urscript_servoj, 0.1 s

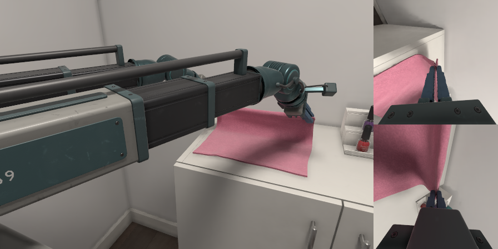R joints 27 107 107 1 -39 -108, 768 -528 891, 70 -34 -62, 66 0 75, 4. L joints -32 130 122 -9 -39 -62, 770 -260 892, 71 -34 -62, 66 1 75, 5. Torso joints 552. Camera 28 -496 1175, 82 39 -41, 42 -91 -3
servoj([0.4663, 0.107, 0.107, 0.0203, -0.6734, -1.8891]) # right
rq_move(242) # right
servoj([-0.5647, 0.130, 0.122, -0.1484, -0.6781, -1.0850]) # left
rq_move(238) # left
set_torso([0.552])

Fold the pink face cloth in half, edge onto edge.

servoj([0.4806, 0.098, 0.098, 0.0531, -0.6474, -1.9136]) # right
rq_move(255) # right
servoj([-0.5776, 0.121, 0.113, -0.1700, -0.6581, -1.0746]) # left
rq_move(233) # left
